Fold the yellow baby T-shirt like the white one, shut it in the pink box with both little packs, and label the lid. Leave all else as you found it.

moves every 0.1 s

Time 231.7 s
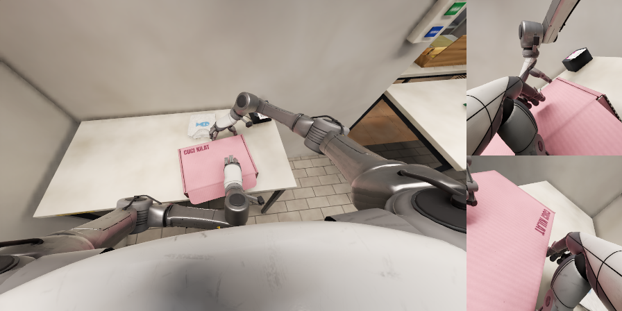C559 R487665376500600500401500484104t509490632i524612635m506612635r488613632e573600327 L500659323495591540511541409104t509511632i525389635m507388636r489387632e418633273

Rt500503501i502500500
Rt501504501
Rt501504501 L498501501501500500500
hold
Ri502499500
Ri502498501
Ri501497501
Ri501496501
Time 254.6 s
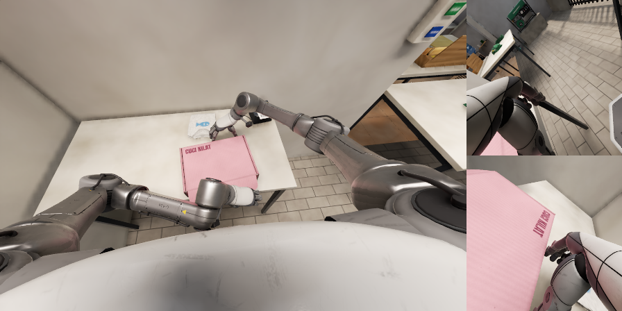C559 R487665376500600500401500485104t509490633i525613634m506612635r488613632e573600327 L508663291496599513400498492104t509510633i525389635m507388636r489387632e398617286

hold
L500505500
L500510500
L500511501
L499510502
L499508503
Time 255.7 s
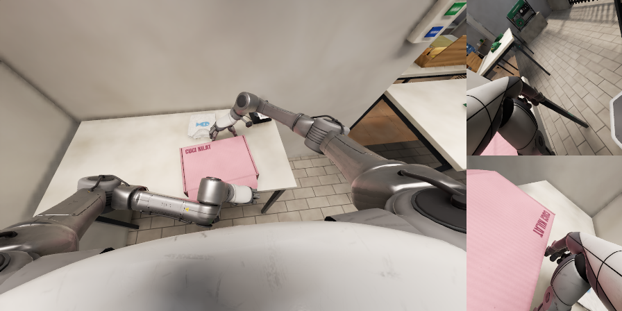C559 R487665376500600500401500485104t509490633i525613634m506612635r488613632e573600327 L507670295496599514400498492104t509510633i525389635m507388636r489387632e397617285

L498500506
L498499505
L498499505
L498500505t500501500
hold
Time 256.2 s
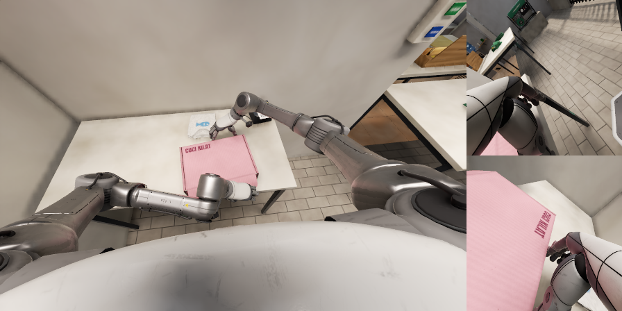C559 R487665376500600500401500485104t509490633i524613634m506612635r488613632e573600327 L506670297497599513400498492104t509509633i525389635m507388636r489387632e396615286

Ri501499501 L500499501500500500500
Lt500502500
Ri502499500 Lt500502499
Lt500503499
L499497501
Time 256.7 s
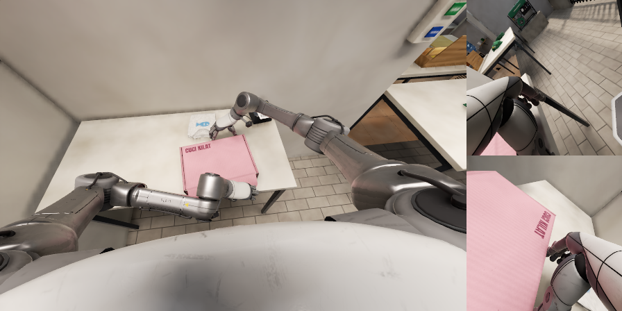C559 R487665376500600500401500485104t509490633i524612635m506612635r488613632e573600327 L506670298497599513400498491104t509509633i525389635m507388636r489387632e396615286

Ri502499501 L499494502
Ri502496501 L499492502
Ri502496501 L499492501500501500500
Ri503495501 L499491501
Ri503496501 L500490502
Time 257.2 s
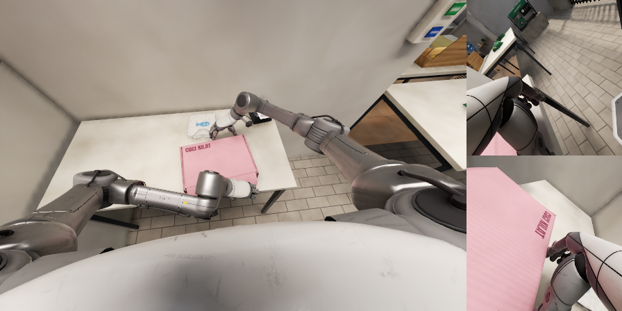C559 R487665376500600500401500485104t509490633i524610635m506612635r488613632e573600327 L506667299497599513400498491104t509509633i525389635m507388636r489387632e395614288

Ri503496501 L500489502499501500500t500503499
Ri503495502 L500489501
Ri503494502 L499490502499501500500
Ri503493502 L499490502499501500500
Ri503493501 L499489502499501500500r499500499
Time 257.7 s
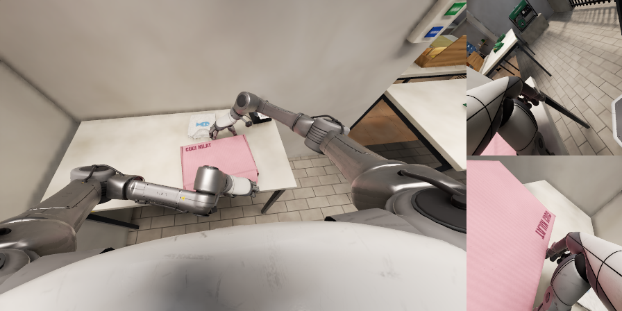C559 R487664376500600500401500486103t509490633i524607636m506612635r488613632e573600327 L506662299497599511400498492104t509510633i525389635m507388636r489387632e395611291

Ri503494501 L499489503499501500500
Ri503494501 L499489504498500500500
Ri502493502 L499490503t500502499
L499493502
L499497501500501500500t500501499r499500501
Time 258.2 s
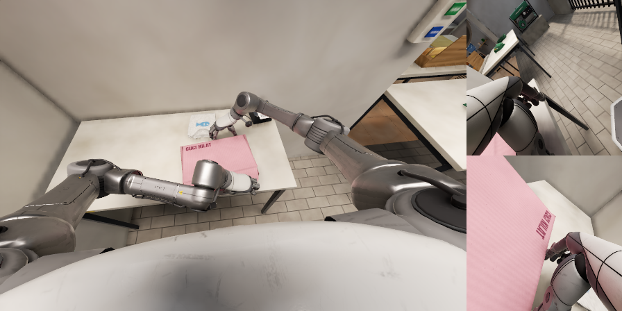C559 R487664376500600500401500486102t509490633i524603637m506612635r488613632e573600327 L505657300498600509400498492104t509509633i525389635m507388636r489387630e394608294

Ri503497501 L500499501t500499500
Ri503498500 Lt500498501
Ri503499500 Lt500497501
Ri503500500
Lr498501501
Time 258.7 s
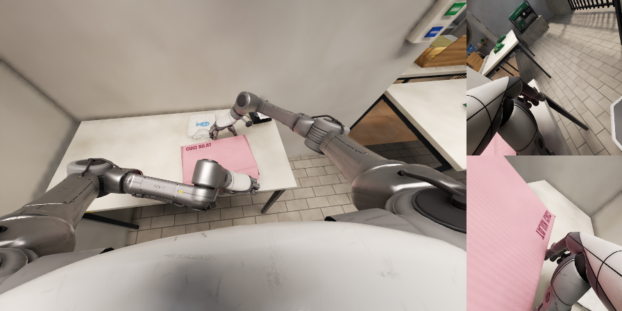C559 R487664376500600500401500486102t509490633i525604637m506612635r488613632e573600327 L505657300498600509400498492102t509506634i525389635m507388636r489386631e394607294

Ri503501500
hold
Ri503501499 L499499501
L499497502500500500500r499502500
Ri503502499 L499495503499500500500r499503500
L499494504
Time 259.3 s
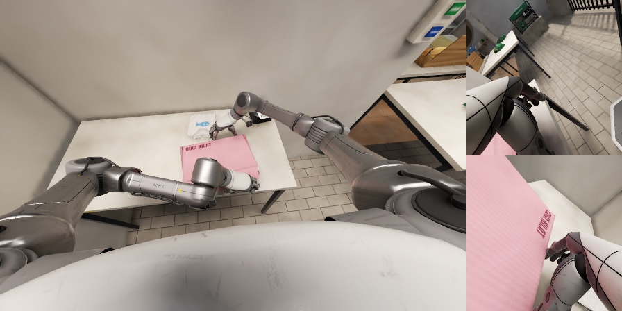C559 R487665376500600500401500486103t509490633i525606636m506612635r488613632e573600327 L505656301498600508400498492100t510505634i525389635m507388636r489387631e394606295

Ri503500500 L499494505499500499500
Ri502499501 L498495505498500499500
Ri502498501 L498495505498500499500
Ri502497501 L498495505498500500500
L498495505498500500500
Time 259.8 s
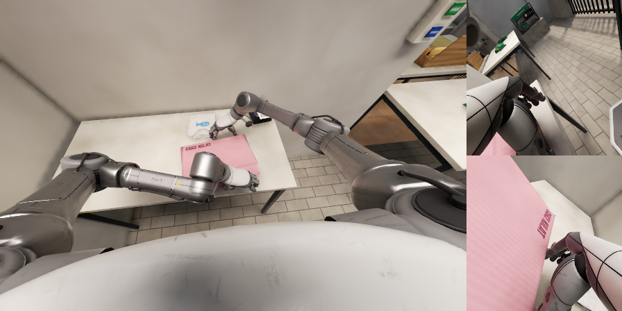C559 R487664376500600500401500486103t509490633i524606636m506612635r488613632e573600327 L505653302499600504400499492100t510504634i525389635m507388636r489387631e393603297

L498496506498500499500
L498496507498500499500
L498497507498500499500
Ri503497501 L498498508
L498500507499500500500r498502501
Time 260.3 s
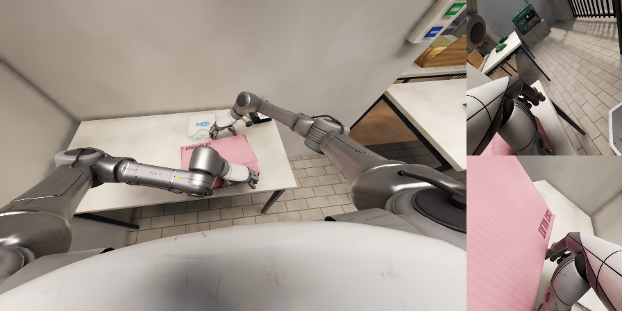C559 R487664376500600500401500486103t509490633i524606637m506612635r488613632e573600327 L504652305500600501400500491100t510504634i525389635m507388636r489387631e392600299

L498501507
L498502506
Ri503498500 L498502507
L498502507
L498502506
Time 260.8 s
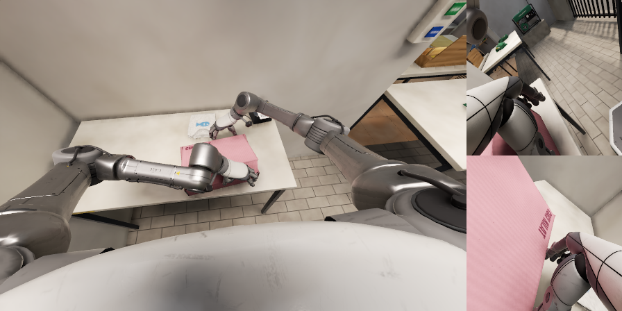C559 R487665376500600500401500486103t509490633i524605636m506612635r488613632e573600327 L503653308500600500400500492100t510504634i525389635m507388636r489387631e391599299

Ri503497501 L498502506
Ri503496501 L498502506
L498502506501500500500
Ri503497501 L498502505502500500500
Ri504499500 L498503505503500501500
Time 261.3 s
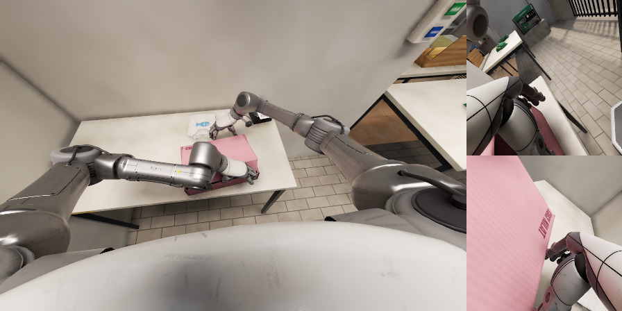C559 R487664376500600500401500486103t509490633i524605637m506612635r488613632e573600327 L503655310500600501400500492100t510504634i525389635m507388636r488387632e391598299

Ri503497501 L499502504503500501500
Ri504498500 L499501502
Ri503497501
Ri503498500 Lr499501500
Ri503496501
Ri503497501
hold
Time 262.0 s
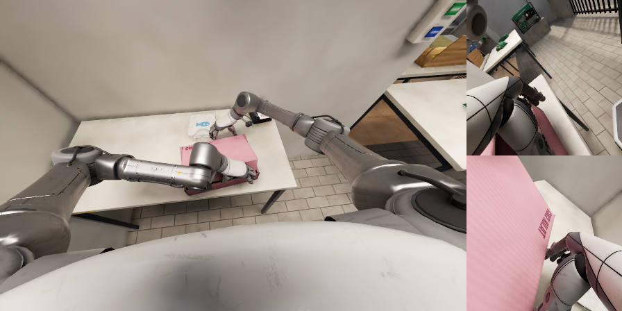C559 R487664376500600500401500486103t509490633i525605637m506612635r488613632e573600327 L503655311499600503400500492100t510504634i525389635m507388636r488387631e391599299

hold
Ri503497500 L501497496
Ri503498500 L502496491
L502495488
Ri502499500 L502494487r500502500
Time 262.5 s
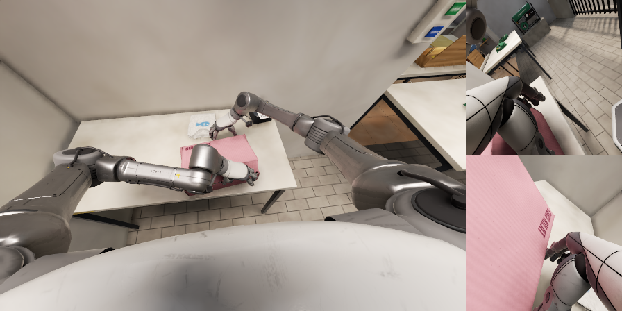C559 R487665376500600500401500486102t509490633i525605636m506612635r488613632e573600327 L503653308499600503400500492100t510504634i525389635m507388636r488387631e391600299

L503494487501500500500
Ri501498501 L503494487
Ri501498501 L503494487501500501500
Ri501497501 L503493489501500501500r499500500
L502491492501500500500t499504500e502496504
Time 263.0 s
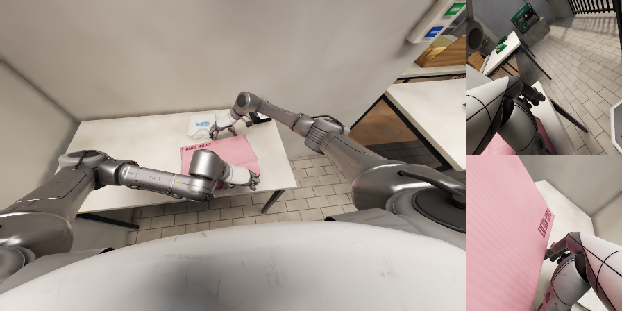C559 R487665376500600500401500485102t509490633i525605637m506612635r488613632e573600327 L505651303499600505400499492101t510505634i525389635m507388636r489388631e393602298

L501489495501500500500t499505500
Ri500498500 L500487497r500499501
L501486498501500501500t500502500
L500488500
L499489503
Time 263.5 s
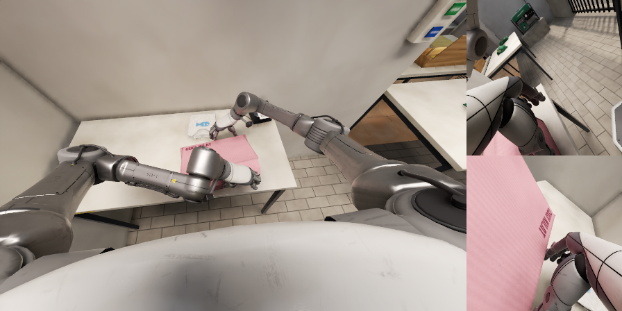C559 R487665376500600500401500485101t509490633i525603637m506612635r488613632e573600327 L505644302498600507400499492104t509510633i525389635m507388636r489387632e394599300

L498489507
L497490509
L498494507r500500499
hold
Ri500499500
Lr499500500
hold
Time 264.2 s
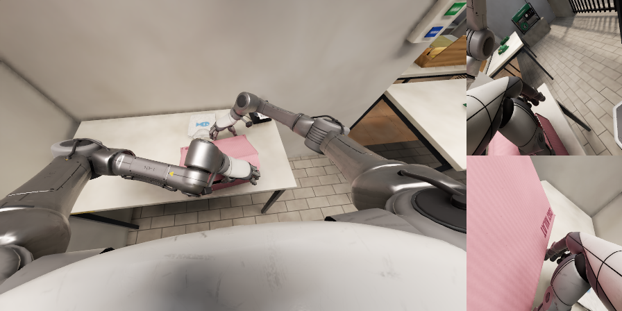C559 R487665376500600500401500485101t509490633i524602637m506612635r488613632e573600327 L504641305498600507400498492104t509510633i525389635m507388636r489387631e393595303

L500502499t500501499
Ri500499501 L500505499
L500507499t500502499
L500506499499500499500
L500505499t500500501
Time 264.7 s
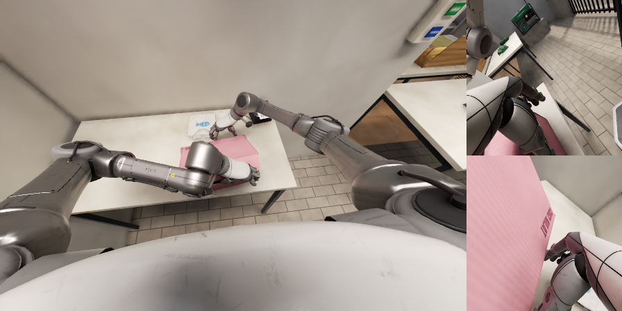C559 R487665376500600500401500485101t509490633i524602637m506612635r488613632e573600327 L504644305499600506400499492104t509512632i525389635m507388636r489387631e392596302

Ri501500500 L500505500t500499501
Ri501501500 L500506499
Ri501502499 L500506499r499500501
Ri501502499 L500506499
Ri501503499 L500506499499500500500
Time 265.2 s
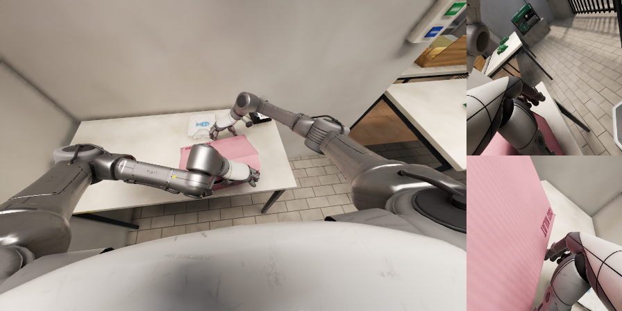C559 R487665376500600500401500485102t509490633i524603637m506612635r488613632e573600327 L504647305499600506400499492104t509510633i525389635m507388636r489386632e392598300

Ri501502500 L500506499r499501500
Ri501500500 L500505500r499501500
Ri501501500 L500505500r499501500
L500505499r499501500
L500506499
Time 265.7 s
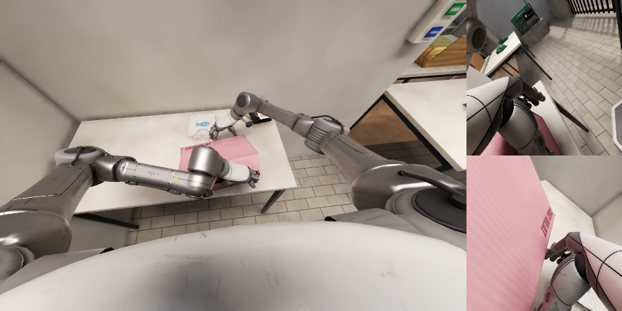C559 R487665376500600500401500485103t509490633i524606637m506612635r488613632e573600327 L504650305499600505400499493104t509510633i525389635m507388636r488387631e392599299

L500506499499499500500
Ri501501499 L500506499
L500506499499500500500
Ri501502499 L500506499
Ri501499501 L499506499
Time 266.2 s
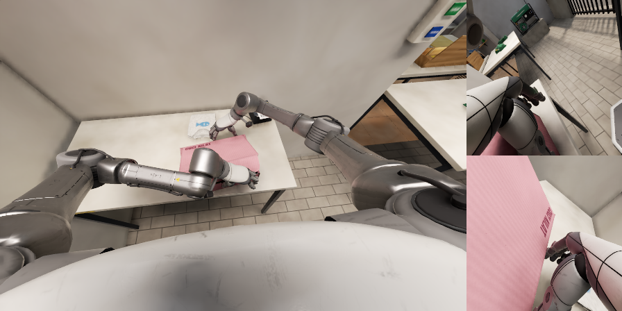C559 R487665376500600500401500485103t509490633i525606636m506612635r488613632e573600327 L504653305499600504400499493104t509510633i525389635m507388636r488387631e392601298

Ri500498501 L500505499
L500505499499499500500r500501500
Ri500499500 L500504499
hold
hold
Lr499500501
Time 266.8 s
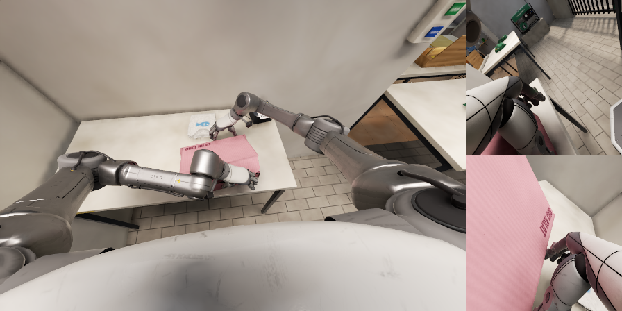C559 R487665376500600500401500485103t509490633i524606636m506612635r488613632e573600327 L504655305499600504400499492104t509510633i525389635m507388636r489387631e392602297

Ri501499500
R500497499501500496500
R500494498502501491500i501498501
R499492498502502488500i500497501
R499493497502503487500i500498500
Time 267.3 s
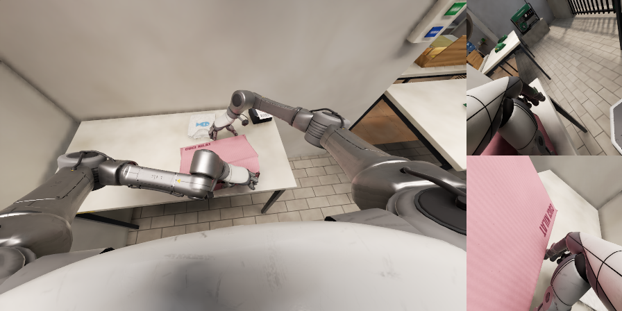C559 R487663376510599502401511487102t509490633i525605637m506612635r488613632e572596330 L504655305499600504400499492104t509510633i525389635m507388636r489386632e392602297

R499493496501505488500i500500499
R498493496501507489500i501502500 Lr499502500
R497493495500507490500i501502500
R497494494500508490500
R497495494500509492500
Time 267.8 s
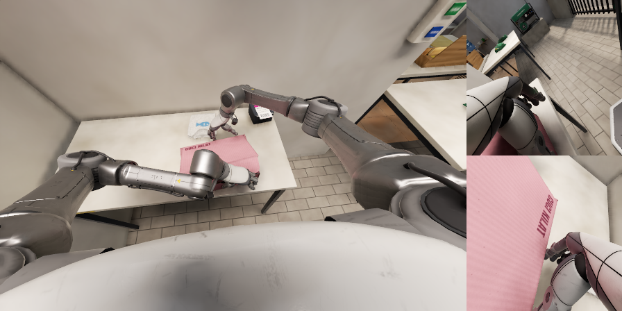C559 R487660374532595500405532500102t509490633i525605637m506612635r488613632e568588335 L504655305499600504400499492104t509510633i525389635m507388636r489388631e392602297

R498495494500510493500i500501500
R498496494499511494500 Lr499500500
R498496494499512494500
R498497494499511494500i501500499
R498497494499511494500i501501499
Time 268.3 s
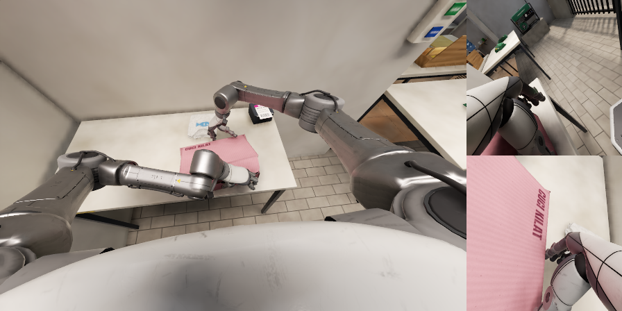C559 R487659371541591491411542519103t509490633i524606636m506612635r488613632e564585337 L504655305499600504400499492104t509510633i525389635m507388636r488387631e392602297

R498497494499511495500i501502499
R497497494499512495500i501498501
R497497494498512495500
R497497495498512496500e490510496
R496497495499511497500i501499500e490538482 Lr500500501
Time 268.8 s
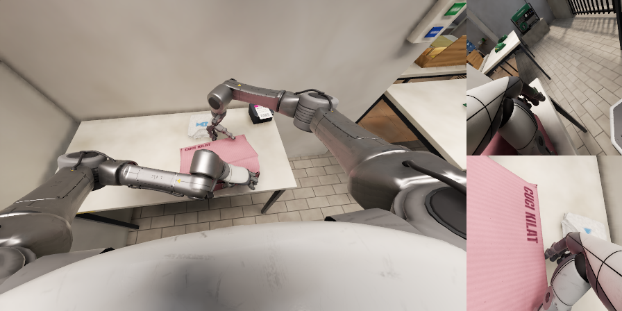C559 R485657368545587479421550536103t509490633i524606637m506612635r488613632e560584337 L504655305499600504400499492104t509510633i525389635m507388636r488387631e393602297

R497498494499511498500i501499500e485554472
R499499494499512497500e480552469
R500499495499513497500i501498501e477543470 Lr500501500
R500500494500512499500i501497501e478539470
R500501493502511501500e482535470
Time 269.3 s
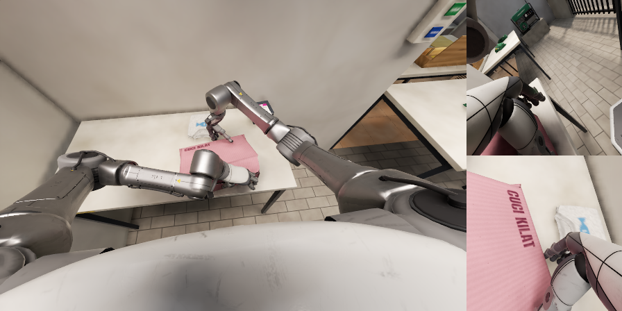C559 R484657366540586467432552552103t509490633i525607637m506612635r489613632e552609322 L504655305499600504400499492104t509510633i525389635m507388636r489387631e393602297

R501502495502508501500i500498500e488523479
R502501497e493509491 L500499500500500500500
Lr499501500
Ri500497501
L501500499
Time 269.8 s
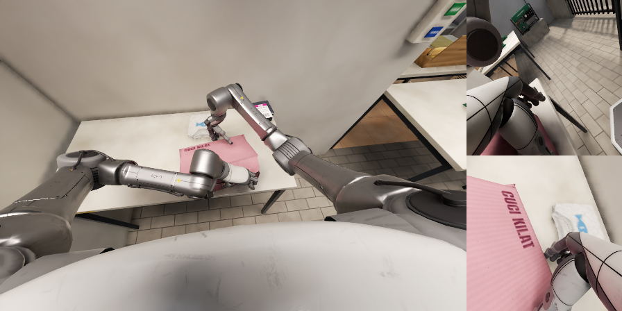C559 R484657365538586467435551556103t509490633i525607636m506612635r489613632e549615317 L504655305499600504400499493104t509510633i525389635m507388636r489387631e392602298

Ri500496501 L503499495500499500500r498500500
R502500498501500501500 L505499490500498500500
R502500498502500501500i500497500 L506498487500497500500
R502500497502500502500 L505496486
Ri500497501 L505494488501498500500
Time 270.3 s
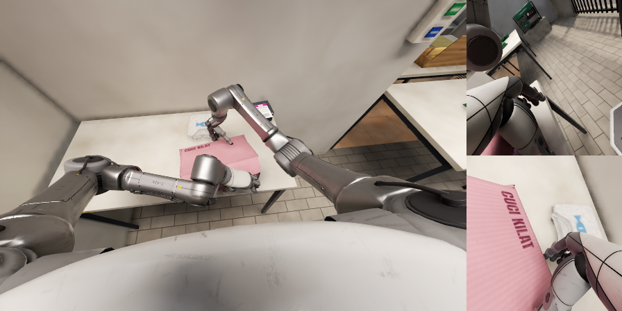C559 R484658365536588469434548558103t509489633i524605636m506612635r489613632e550616316 L506654300499600504401500489104t509510633i525389635m507388636r487387631e394605295

R502501498501499502500i501498501 L504494491501498500500r501500500
R502501499502499502500 L503492493501498500500
R502501498502500502500 L502489494
Rt500502501i500499500 L502484494501500501500
R501501498501500502500 L502480495
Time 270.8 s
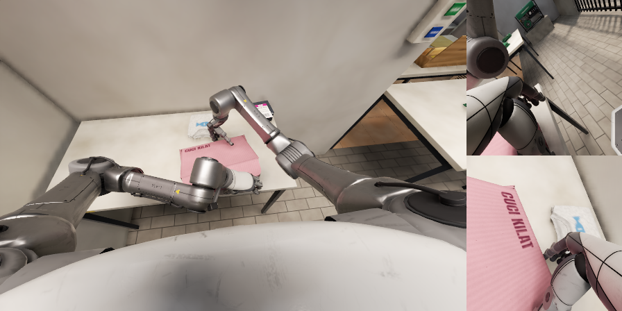C559 R484658365534589471432545558103t509489633i525604637m506612635r489613632e552617314 L507648297499600506401499487104t509510633i525389635m507388636r488387631e396607295

Rt500503501 L502479496
R501501498501500501500 L501479497501500500500
R501500499 L500480500
L499482503
Ri499499500 L499485506
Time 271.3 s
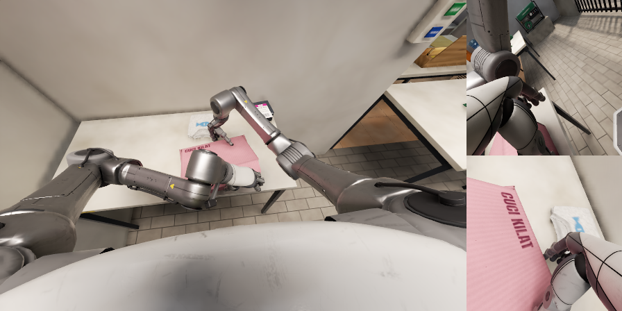C559 R485658365534590471432544559103t509489633i525604637m506612635r489613632e552618314 L507638298499600507401500487104t509510633i525389635m507388636r488387631e397602300

Rt500503501 L498488508
Ri499501500 L497493509
Ri500503500 L497497510
Ri501507499 L497501511
Rt500504501i501506498 L497503511
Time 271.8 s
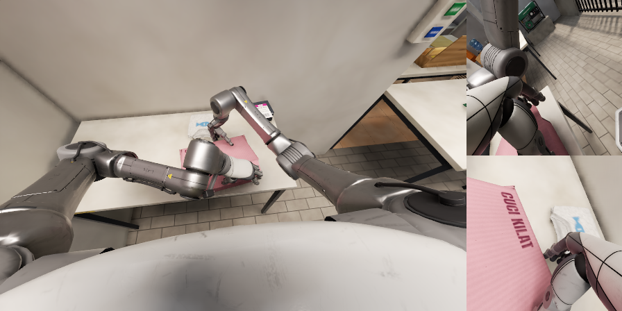C559 R485658365534590471432544559104t509489633i524608636m506612635r489613632e552618314 L505636303499600507401499487104t509510633i525389635m507388636r488387631e395597303

Ri501505499 L498503507
hold
L500500500
hold
hold
L500501499
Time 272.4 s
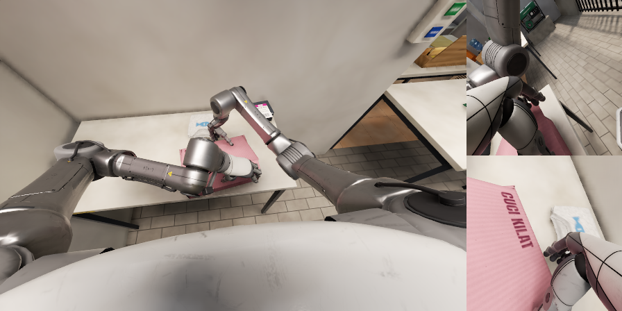C559 R485658365534590471432544558104t509490633i525612635m506612635r489613632e552618314 L505637305499600507401500487104t509510633i525389635m507388636r488387631e394597302

L500504499500500501500
L501505500
L501505500
L500505500
Rt501504501 L500506499500501500500
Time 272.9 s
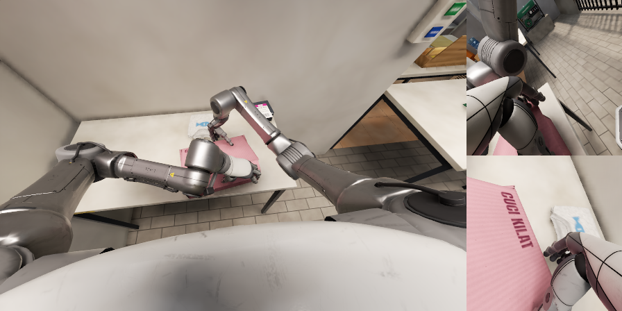C559 R485658364534590471432544558104t509490633i525612635m506612635r489613632e552618314 L505639305498600507401499487104t509510633i525389635m507388636r488387631e394598302

L500506500
L500505500
L500505501
L500505501
L500505501
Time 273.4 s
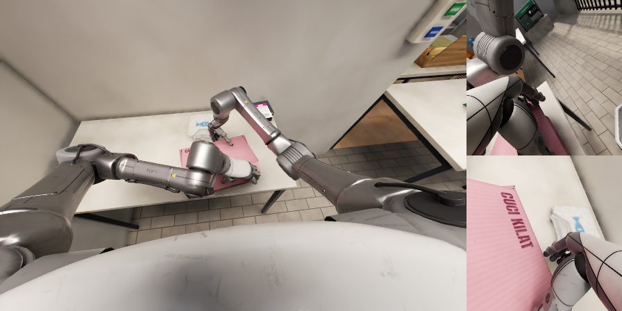C559 R485658365533590471432544559103t509493634i525612635m506612635r489613632e552618314 L505643306498600506401498488104t509510633i525389635m507388636r488387631e394599301

Rt500501500 L499505502501500500500
Rt500499500 L499505502
Rt500497499 L499505502501500500500
L500505503t500499500
Rt500498500 L500505503501500501500
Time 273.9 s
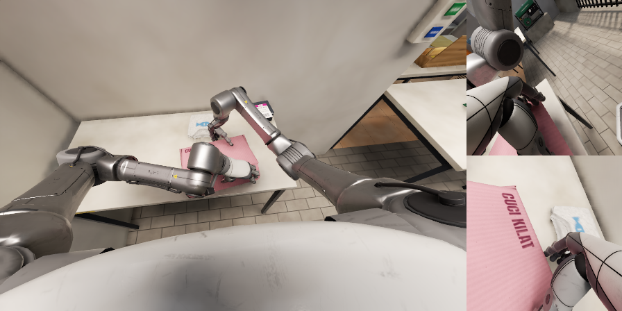C559 R485658365533590471432544559104t509491633i525612635m506612635r489613632e552618314 L504645308497600508401498487104t509510633i525389635m507388636r488387631e393600300

L499504503502500501500
L499504503
L499504503502501500500
L499504503502501500500
L499504503502500500500
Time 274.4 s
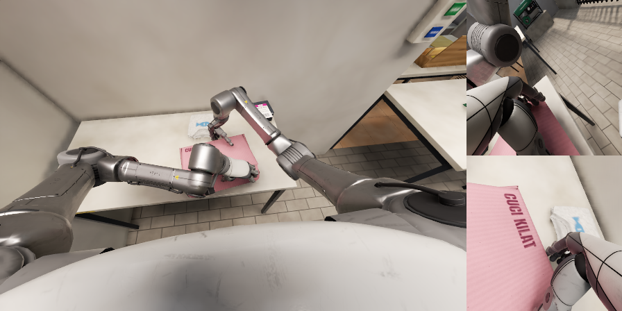C559 R485658365533590472432544559104t509490633i525613635m506612635r489613632e552618314 L503647310496599511401497488104t509510633i525389635m507388636r489387631e393600299

L499504503502500500500
L499504503502500500500
L499503504502501501500
Ri500499501 L499503504502501501500
L499503504503501500500t500499500
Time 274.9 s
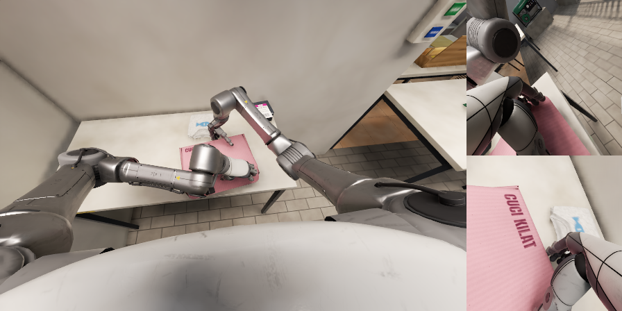C559 R485658365533590472432544559104t509490633i525614634m506612635r489613632e552618314 L503649312495599514401496487104t509510633i525389635m507388636r489387631e393601299

Ri500498501 L499503504503500500500
Ri500498501 L499502503t500498500
Lt500497501
Ri501498501
hold
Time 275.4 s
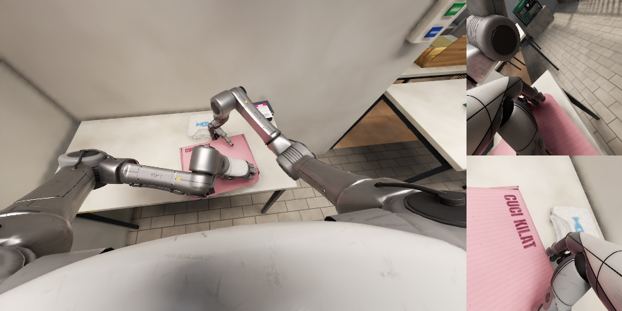C559 R485658365533590472432544559104t509490633i524613635m506612635r489613632e552618314 L502650313494599516401497487104t509508633i525389635m507388636r489386631e393602298

Lt500497500
Ri501497501
hold
hold
L501490498
L502481496499501499500
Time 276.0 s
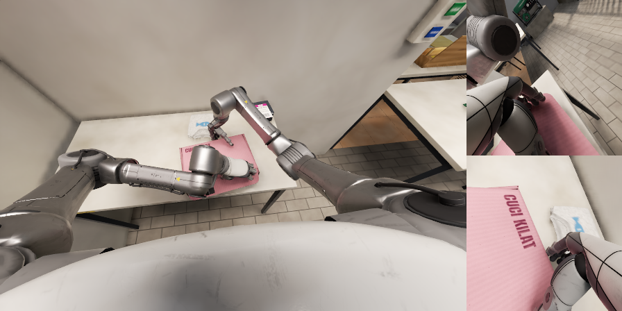C559 R485658365533590472432544559104t509490633i525613635m506612635r489613632e552618314 L502650313494599516401496487103t509507633i525389635m507388636r489387631e393601299

Ri501497501 L503477493498501499500t500502501
L504480490498501499500t499504500e501488510
L504485489
L504490487498500499500
Ri500499500 L506493483
